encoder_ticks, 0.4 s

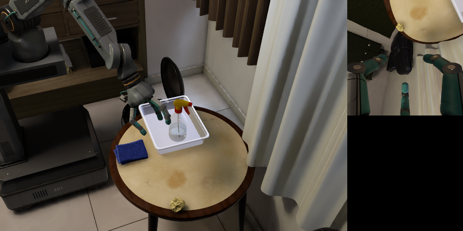R joints 63 47 82 4 15 -79, 406 -649 828, 31 -53 -79, 95 17 26, 89, tips 0 -52 147, 45 26 147, -45 26 146. Torso joints 392. Camera 131 -1451 1666, 28 67 -69, 93 -37 2
2759,2587,2978,2097,2216,1154,89,0,-52,147,45,26,147,-45,26,146,392

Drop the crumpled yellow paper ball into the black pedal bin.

2780,2670,2832,2021,2203,1310,89,0,-53,147,46,26,147,-45,27,147,392
